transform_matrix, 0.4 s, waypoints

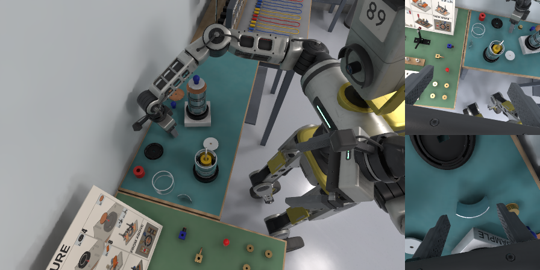R 526 -249 51, -20 -13 -97, 55 -84 0, 70. L 291 170 426, 50 -32 -80, -54 -84 0, 110. Base. Camera 511 325 867, -11 -53 -84, -98 21 -1
right matrix: 0.812 0.548 -0.203 0.526 0.532 -0.837 -0.131 -0.249 -0.242 -0.002 -0.970 0.051; gripper: 0.070
left matrix: 0.678 -0.539 0.500 0.291 -0.434 -0.842 -0.321 0.170 0.594 0.001 -0.805 0.426; gripper: 0.110
base: 0.000 0.000 0.000

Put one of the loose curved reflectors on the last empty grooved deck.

right matrix: 0.818 0.537 -0.206 0.528 0.522 -0.843 -0.129 -0.249 -0.243 -0.002 -0.970 0.029
left matrix: 0.680 -0.538 0.499 0.291 -0.433 -0.843 -0.319 0.170 0.592 0.000 -0.806 0.426
